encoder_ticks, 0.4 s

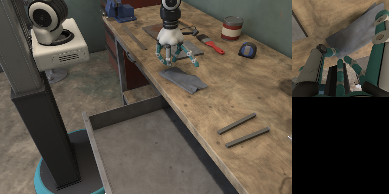R joints 27 20 117 -3 41 138, 475 -225 213, 2 -5 -100, -96 -29 0, 21, tips 0 -20 144, 110 -36 131, 10 14 144, -10 14 144, -109 -35 133. Torso joints 695. Camera 67 -951 702, 29 72 -63, 92 -39 -3
2360,2275,3380,2011,2512,3618,21,0,-20,144,110,-36,131,10,14,144,-10,14,144,-109,-35,133,695

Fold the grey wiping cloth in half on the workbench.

2368,2263,3413,2007,2493,3647,28,0,-23,147,111,-36,130,13,18,147,-13,19,147,-111,-36,131,695
